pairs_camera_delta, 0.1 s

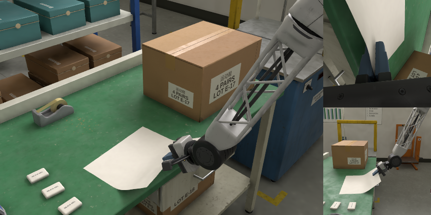R 25 156 1089, -63 25 74, -48 -87 -11, 2. Camera 786, 0 -84 -54

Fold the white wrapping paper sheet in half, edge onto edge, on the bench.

position x=-14 y=-24 z=-3 rotation rx=-9.5 ry=+6.4 rz=-10.1 grip=-2
